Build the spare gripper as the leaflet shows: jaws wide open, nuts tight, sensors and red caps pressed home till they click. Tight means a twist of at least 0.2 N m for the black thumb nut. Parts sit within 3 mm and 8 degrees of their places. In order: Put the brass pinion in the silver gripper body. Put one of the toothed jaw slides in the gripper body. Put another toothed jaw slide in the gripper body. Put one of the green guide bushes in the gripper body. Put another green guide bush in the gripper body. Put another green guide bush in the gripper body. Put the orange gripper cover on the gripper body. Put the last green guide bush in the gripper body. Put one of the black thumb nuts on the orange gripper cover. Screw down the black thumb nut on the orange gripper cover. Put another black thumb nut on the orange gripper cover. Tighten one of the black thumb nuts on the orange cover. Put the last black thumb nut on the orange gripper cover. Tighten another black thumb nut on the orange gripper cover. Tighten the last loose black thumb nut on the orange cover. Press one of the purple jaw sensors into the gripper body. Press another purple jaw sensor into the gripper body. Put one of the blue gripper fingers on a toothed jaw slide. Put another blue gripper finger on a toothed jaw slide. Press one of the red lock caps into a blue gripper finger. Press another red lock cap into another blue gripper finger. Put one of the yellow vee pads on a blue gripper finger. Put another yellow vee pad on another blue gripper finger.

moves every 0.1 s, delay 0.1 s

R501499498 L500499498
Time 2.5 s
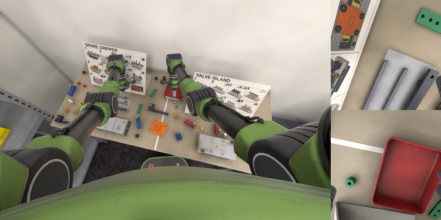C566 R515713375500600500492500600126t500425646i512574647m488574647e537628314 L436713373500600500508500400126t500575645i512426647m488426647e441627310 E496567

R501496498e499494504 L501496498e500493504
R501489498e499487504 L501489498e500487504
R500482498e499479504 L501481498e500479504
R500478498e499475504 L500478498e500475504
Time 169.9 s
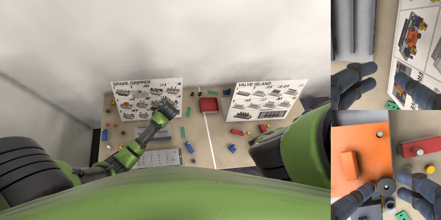C566 R676719298498599511482489598028t500477645i512522647m488522647e599641273 L502710335499600500491500600022t500520646i512481647m488481646e449654249 E496567

R500499500500431499500
R500499500500431499500
R500499500500431499500
R500499500500432499500
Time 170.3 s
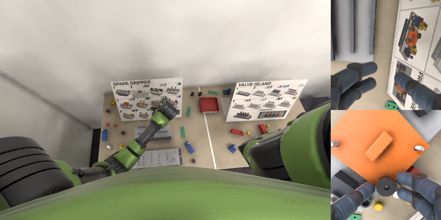C566 R676719299490599505415488551028t500477645i512522647m488522647e590646269 L502710335499600500491500600022t500520646i512481647m488481646e450654249 E496567

R500499500501436499500t500503500i500496500m500497500
R500499499501457498500t500504500i500495500m500495500
R500499499501483498500t500504500i500495500
R499500498501515499500t500504500i500495500m500495500
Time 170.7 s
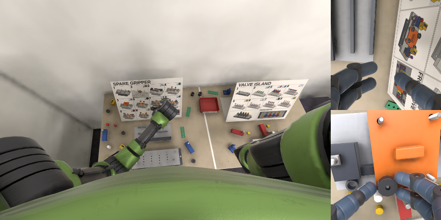C566 R676719299489599498401489488022t500480645i512519647m488519647e586649265 L502710335499600500491500600022t500520646i512481647m488481646e450654250 E496567

R498500498500539500500t500504500i500499500m500500499
R499500498500556500500t500502499i500498499m500498499
R499500498500565500500t500508497i500494498m500494498
R499499497500568500500t500514494i500489496m500489497
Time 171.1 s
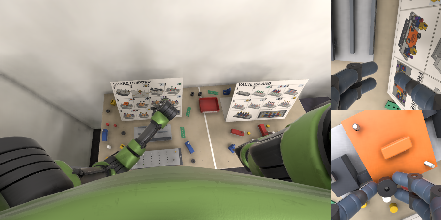C566 R676719299490599504406489533018t500482645i512517647m488517646e587648267 L502710335499600500491500600022t500520646i512481647m488481646e450654250 E496567

R498498497499569500500t500516493i500487495m500488496
R498498498499570500500m500489496
R498498499499570500500
R498498499499569500500
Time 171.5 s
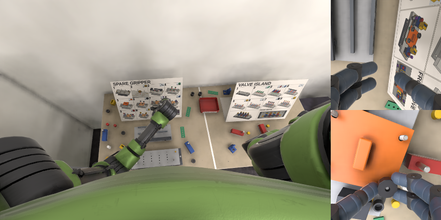C566 R675719298497599511472489595015t500483644i512515646m488514646e596643272 L502710335499600500491500600022t500520646i512481647m488481646e449654249 E496567

R498498499499569501500
R498498500500569501500
R498498500500569501500
R498498501500569501500
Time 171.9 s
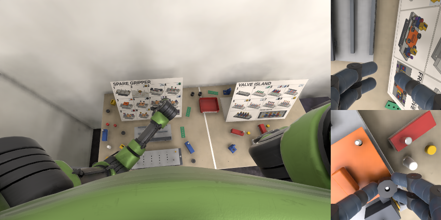C566 R675719298505599510542489590014t500483644i512515646m488514646e603639275 L502710335500600500491500600022t500520646i512481647m488481646e450654250 E496567

R498498501501569501500
R499498501501570501500
R499498501501570501500
R500497501501569501500
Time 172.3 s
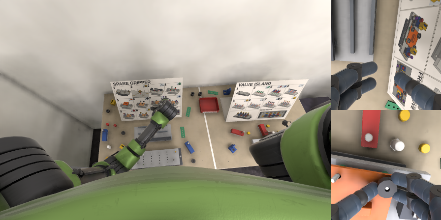C566 R675719299511599502595489529014t500483644i512515646m488514646e608635273 L502710335500600500491500600022t500520646i512481647m488481646e450654250 E496567

R500498501501569500500
R500498501502569500500
R501498501502570499500
R501498501502570499500
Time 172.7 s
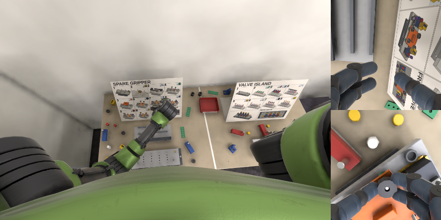C566 R675719299509599493585489449014t500483644i512515646m488514646e606638269 L502710335499600500491500600022t500520646i512481647m488481646e449654249 E496567

R501498501502570499500
R502498500502570499500
R502497500502570499500
R502497499501570499500
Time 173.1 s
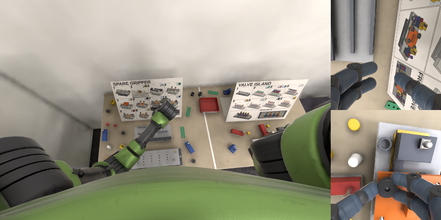C566 R675719299501599489519488402014t500483644i512515646m488514646e597644265 L502710335499600500491500600022t500520646i512481647m488481646e449654249 E496567

R502498499501569499500
R501498498501568498500
R501497498500566498500t500513496i500490497m500491497
R501497498500549498500t500505498i500496499m500496499
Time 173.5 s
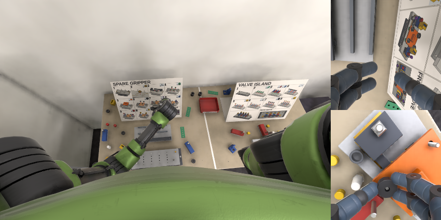C566 R675719299492599491440488421014t500483644i512515646m488514646e589648263 L502710334499600500491500600022t500520646i512481647m488481646e449654249 E496567

R501497499500527498500t500499500i500501500m500501500
R500497499500494498500t500498500i500502500m500502500
R499497499500464499500t500497500i500503500m500503500
R499498500500444500500
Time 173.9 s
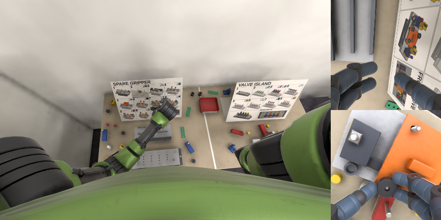C566 R676719299492599493423489437019t500481645i512517646m488516646e586649264 L502710335500600500491500600022t500520646i512481647m488481646e450654249 E496567

R498499500501435500500
R499499501502446500500
R499498501502468500500t500500499
R500498500501487500500i500502500m500502500
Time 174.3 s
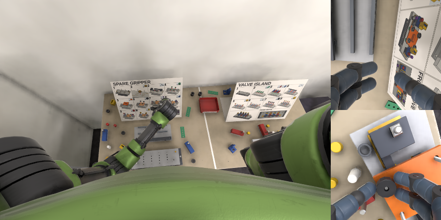C566 R675719299498599490484489402022t500479644i512518646m488518646e591646264 L502710335499600500491500600022t500520646i512481647m488481646e449654250 E496567

R499498499t500500501m500503500
Rt500500501i500502500
hold
R499499499500486500500t500499500i500501500
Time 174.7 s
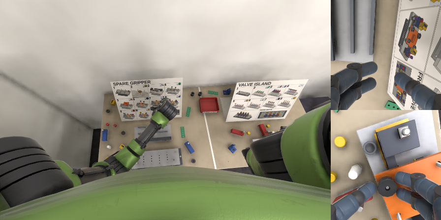C566 R675719299498599490487490401025t500479645i512520647m488521646e592646264 L502710335500600500491500600022t500520646i512481647m488481646e450654249 E496567

R498500499500463500500i500501500m500501500
R498499498500444500500t500498500i500501500
R498499498500434500500i500501500
R498498498500432500500
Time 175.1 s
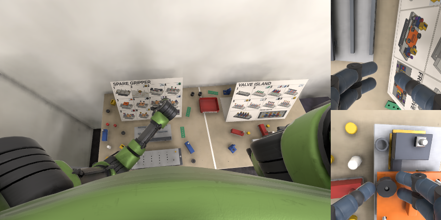C566 R675719299504599489531489406027t500477645i512521647m488522646e596644265 L502710335499600500491500600022t500520646i512481647m488481646e450654250 E496567

R497498499500431501500
R497498499500431501500
R498498498500431501500
R498499498500431501500
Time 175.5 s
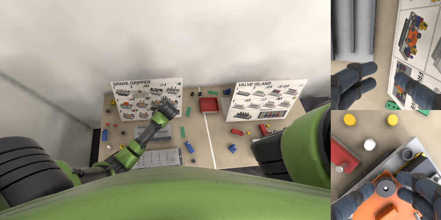C566 R675719299511599497595489470028t500477645i512522647m488522646e606638269 L502710335499600500491500600022t500520646i512481647m488481646e449654249 E496567

R499498498500431501500
R499498498499431501500
R499498498499431500500
R499499498499431500500
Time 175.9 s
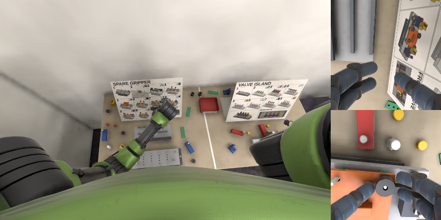C566 R675719299510599505591489541028t500477645i512522647m488522646e608635273 L502710335499600500491500600022t500520646i512481647m488481646e449654249 E496567

R499499498499431500500
R499499498499431500500
R500499498499431500500
R500499499499431500500
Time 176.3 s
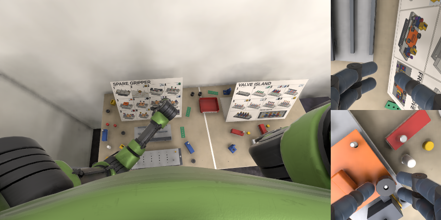C566 R675719298503599511531489595028t500477645i512522647m488522646e604638274 L502710335499600500491500600022t500520646i512481647m488481646e449654249 E496567

R501499499500431499500
R500499499500431499500
R500499499500431499500
R500498500500431499500
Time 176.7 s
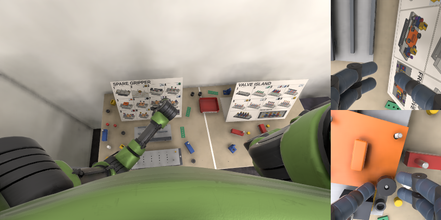C566 R676719298494599509450489586028t500477645i512522647m488522646e595643272 L502710335499600500491500600022t500520646i512481647m488481646e449654249 E496567

R500498500500431499500
R500499500501432499500
R500499500501433499500
R500499500501448498500t500504500i500495500m500496500
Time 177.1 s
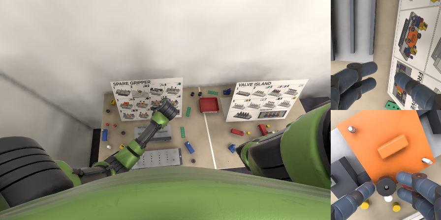C566 R676719299488599502403488521028t500477645i512522647m488522646e588648267 L502710335499600500491500600022t500520646i512481647m488481646e450654249 E496567

R500499500501472498500
R499500498501502499500i500495500m500496500
R499500498501530500500t500504500i500495500m500496500
R499500498500550500500t500504501i500495500m500501500
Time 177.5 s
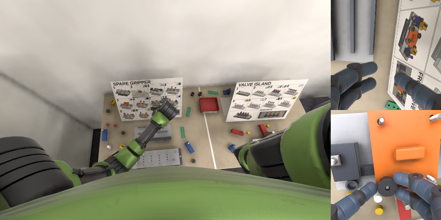C566 R676719299489599500401489500020t500481645i512517647m488518646e585649266 L502710335499600500491500600022t500520646i512481647m488481646e450654250 E496567

R499500498500562500500t500499500i500499500m500500501
R499499498500567500500t500505498i500496498m500496499
R499499498499569500500t500512494i500491496m500490496
R499499498499570500500t500517493i500488495m500487495
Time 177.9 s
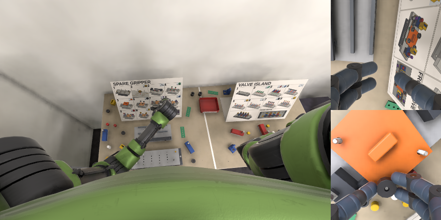C566 R676719299491599507422488561017t500481645i512515646m488517647e589647268 L502710335499600500491500600022t500520646i512481647m488481646e450654250 E496567

R498498498499570500500
R498498499499570500500i500488495
R498498499499570500500
R498498500499570501500
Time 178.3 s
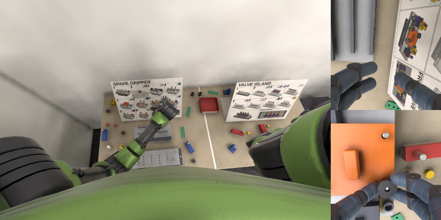C566 R675719298500599511494489599015t500483644i512514646m488515646e597642273 L502710335499600500491500600022t500520646i512481647m488481646e450654250 E496567

R498497500500570501500i500488496
R499497500500569501500
R499497500500569501500
R499497500500569501500
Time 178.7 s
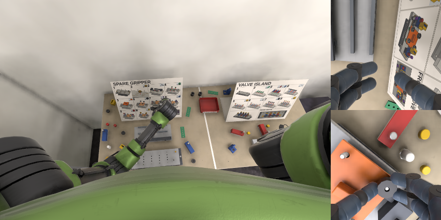C566 R675719299508599507569489571014t500483644i512514646m488515646e606637275 L502710335500600500491500600022t500520646i512481647m488481646e450654249 E496567

R499497501501570501500
R499498501501570501500
R500498501502570501500
R500498501502570500500
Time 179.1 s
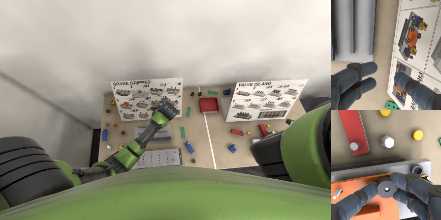C566 R675719299511599498599489496014t500483644i512514646m488515646e608636272 L502710335499600500491500600022t500520646i512481647m488481646e449654249 E496567

R500497501501570500500
R501497500501570500500
R501498500502569500500
R501498500502569499500
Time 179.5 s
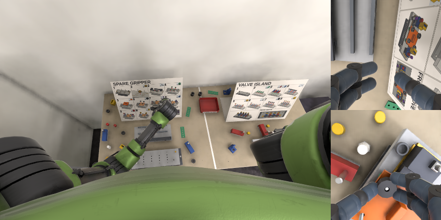C566 R675719299506599490563489424014t500483644i512514646m488515646e603640267 L502710335499600500491500600022t500520646i512481647m488481646e449654249 E496567

R501497500501570499500
R501497500501557499500
R500497500502535499500
Rt500512495i500491496m500492497
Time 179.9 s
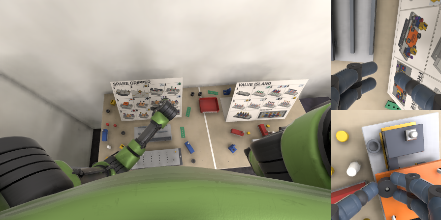C566 R675719299499599489493489401014t500483644i512514646m488515646e594645264 L502710335499600500491500600022t500520646i512481647m488481646e449654249 E496567

Rt500510497i500492497m500494498
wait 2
Rt500510496
hold
R499497499
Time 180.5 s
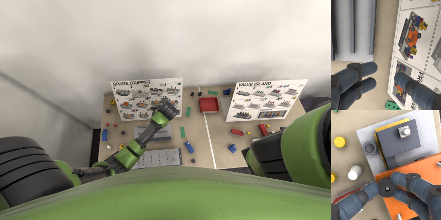C566 R675719299499599490486490401015t500483645i512515646m488516646e592646263 L502710335499600500491500600022t500520646i512481647m488481646e449654249 E496567

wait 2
R499497499500523500500
R500497499499546500500
R500497498500562500500
R500497498500563499500t500509497i500492497m500494498
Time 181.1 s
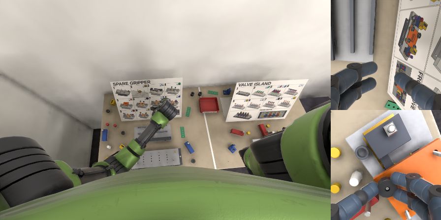C566 R675719299494599490447489416015t500483645i512515646m488516646e588648263 L502710335499600500491500600022t500520646i512481647m488481646e449654249 E496567

R500497499501547499500t500503499i500497499m500498499
Rt500499500i500501500m500501500
R499496500500491499500t500498500i500502500m500502500
R498496500500462500500t500497500i500503500m500503500
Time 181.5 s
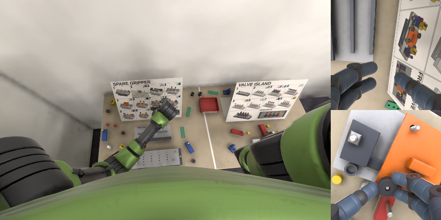C566 R676719299491599494419490443018t500482645i512516647m488517646e585649264 L502710335499600500491500600022t500520646i512481647m488481646e449654249 E496567

R498497500500443500500t500497500i500503500m500503500
R498499500500435500500t500497500m500503500
R498500500501433500500
R498499500501433500500t500499500i500503500
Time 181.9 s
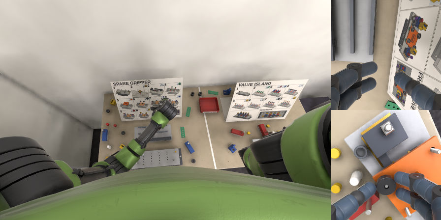C566 R675718299497599489471488405024t500478645i512519647m488520646e589647263 L502710335500600500491500600022t500520646i512481647m488481646e450654250 E496567

R498498500501433500500m500501500
R498498499501434500500m500501500
R498499498500434501500m500501500
R498499498500434501500
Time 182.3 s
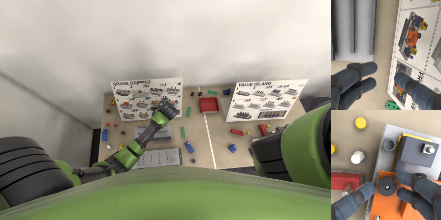C566 R675718299506599491549489413027t500478645i512522647m488521646e598643265 L502710335499600500491500600022t500520646i512481647m488481646e449654250 E496567

R498499498500433501500
R498498498500433501500
R498498498500434501500
R498498498500434501500
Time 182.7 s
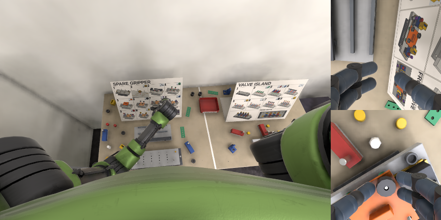C566 R675719299511599498596489476027t500478645i512522647m488522646e606638269 L502710335499600500491500600022t500520646i512481647m488481646e449654249 E496567

R498499498499434501500
R499498498499433500500
R499498498499433500500
R500498498499433500500
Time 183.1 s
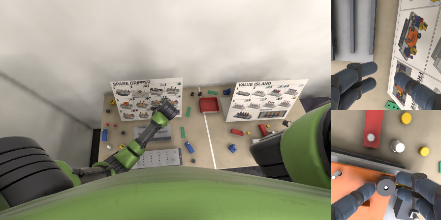C566 R675718299509599506584489553027t500478645i512522647m488522646e608635273 L502710335499600500491500600022t500520646i512481647m488481646e449654249 E496567

R500499498499434500500
R500499498499434500500
R500499498500434500500
R500499499500433500500
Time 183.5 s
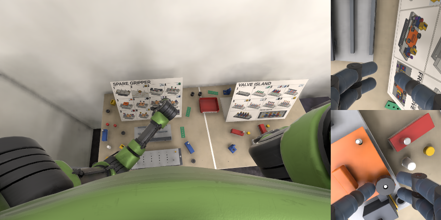C566 R675718299502599511521489597027t500478645i512522647m488522646e603639274 L502710335499600500491500600022t500520646i512481647m488481646e449654249 E496567

R500499499500433499500
R500499499500433499500
R500499499500433499500
R500499500500435499500t500501500i500497499m500498500
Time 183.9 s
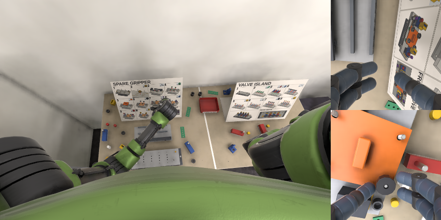C566 R676718299492599508436489576027t500478645i512522647m488522646e592645270 L502710335499600500491500600022t500520646i512481647m488481646e450654249 E496567

R500499499500454498500t500504500i500494499m500495500
R500500499500480498500
R499500498500510499500i500496500m500495500
R498500499500533500500t500504500i500501500m500495500
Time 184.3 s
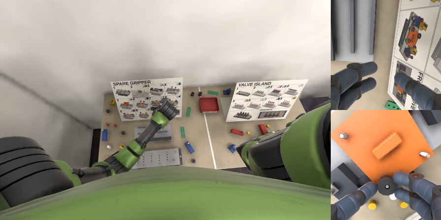C566 R676719299491599505412490547020t500481645i512518646m488518647e588647268 L502710335499600500491500600022t500520646i512481647m488481646e450654250 E496567

R498499498500549500500t500501500i500499500m500499500
R498499498500557500500t500507497i500495498m500494497
R497499498500560500500t500513494i500489496m500491496
R497499499500561500500t500516493i500488495m500489495
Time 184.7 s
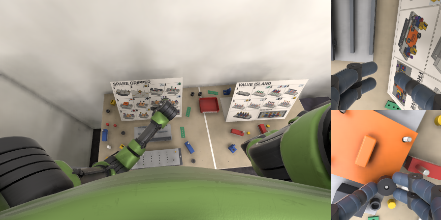C566 R675719298495599509452489587017t500482645i512517646m488515646e592645271 L502710335499600500491500600022t500520646i512481647m488481646e449654249 E496567

R497498499500561500500i500489496m500490496
R497498499500562500500
R497498500500562501500
R497498500500562501500
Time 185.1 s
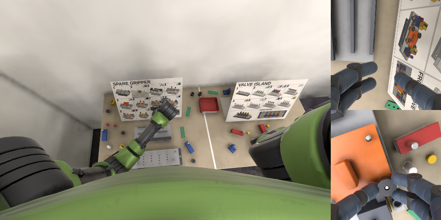C566 R675719298503599510524489597015t500483644i512515645m488514645e600640274 L502710335499600500491500600022t500520646i512481647m488481646e449654250 E496567

R498497500500561501500
R498497501500561501500
R498497501501561501500
R498498501501561500500
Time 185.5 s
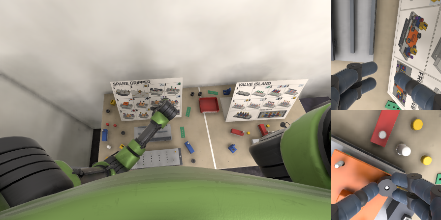C566 R675719299509599505583490555015t500483644i512515645m488514645e607636274 L502710335499600500491500600022t500520646i512481647m488481646e449654250 E496567

R499498501501561500500
R499498501501560500500
R499497501501545501500
R499497501501525501500
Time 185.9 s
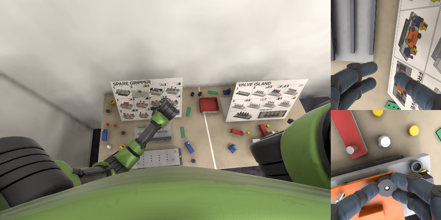C566 R674719299511599498598489486015t500483644i512515645m488515645e608636271 L502710335499600500491500600022t500520646i512481647m488481646e449654250 E496567

hold
R499498500
hold
R499498500500501499500t500515494i500488496m500488496
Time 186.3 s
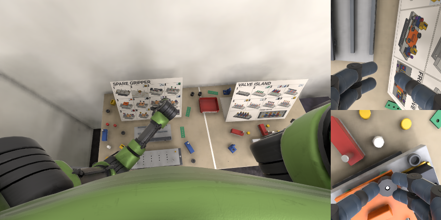C566 R674719299509600497596490472015t500484644i512516646m488515646e607637270 L502710335499600500491500600022t500520646i512481647m488481646e449654250 E496567

R500498500500515499500t500524488i500481492m500481492
R500498501500534499500t500526486i500478490m500479490
R500498501500549499500t500526486m500478490
R501497501500555499500
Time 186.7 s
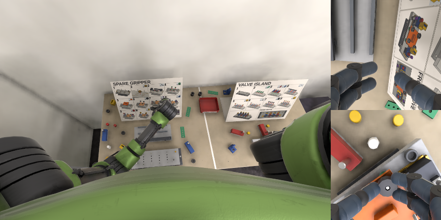C566 R674719299509599494586490450013t500485643i512515646m488515646e606638269 L502710335499600500491500600022t500520646i512481647m488481646e449654250 E496567

R501497500501557500500
R501497500501558500500
R501497500501558499500
R501498499500558499500
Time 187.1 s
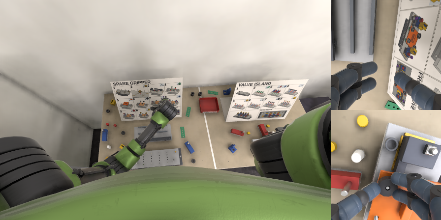C566 R675719299503599490535489407013t500485643i512515646m488515646e599643265 L502710335499600500491500600022t500520646i512481647m488481646e449654249 E496567

R501497499501558499500
R500497499501557499500
R500497499501542499500
R499498499501523499500
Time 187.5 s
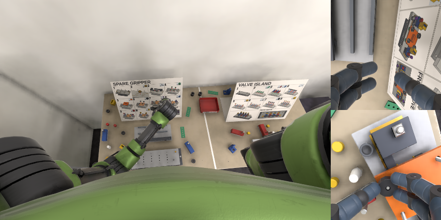C566 R675719299496599490469489406014t500485643i512515646m488516646e591647263 L502710335499600500491500600022t500520646i512481647m488481646e449654249 E496567

R498498499500509500500m500476489
hold
hold
Rt500522489i500483492m500477490
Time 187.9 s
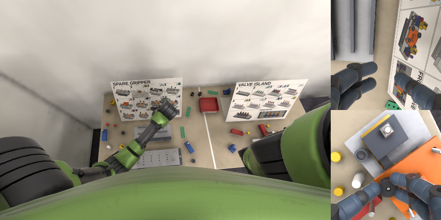C566 R675719300495599491457490410014t500485643i512514645m488517647e589648263 L502710335499600500491500600022t500520646i512481647m488481646e449654249 E496567

Rt500510496i500493497m500490496
Rt500499500i500501500m500501500
Rt500498500i500502500m500502500
R497498499500500500500t500497500i500503500m500502500
Rt500497500i500503500m500503500
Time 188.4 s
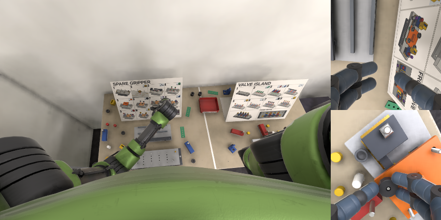C566 R676719300496599491456490411020t500482644i512517646m488520647e589648263 L502710335499600500491500600022t500520646i512481647m488481646e449654250 E496567

Rt500494501i500506500m500505500
Rt500494501i500507500m500504500
R499500499t500496501
Rt500498501i500503501
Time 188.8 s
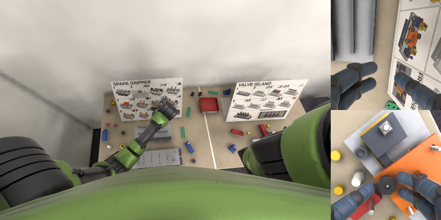C566 R676718300495599491457490411031t500476645i512524646m488524647e589648263 L502710335500600500491500600022t500520646i512481647m488481646e450654249 E496567

R499499499 L499498499t500501500i500499500m500499500
R499490499 L499479499500498500500
R498479499i500499500 L498454499500495500500t500502500i500498500m500498500
R498473498504500498500 L492435500500493500500t500502500
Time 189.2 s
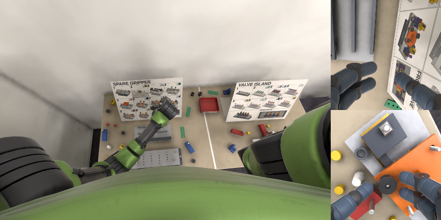C566 R675717300496599491457490410032t500475645i512525647m488524647e589648263 L502706335499600500489500599023t500521646i512480647m488480647e449654250 E496567

R498475497509500495500 L481429502500492500500t500503500i500498500m500498500
R499482497509500495500 L462441505500491500500
L444458508500491500500t500502500i500498500m500498500
L430477509499491500500
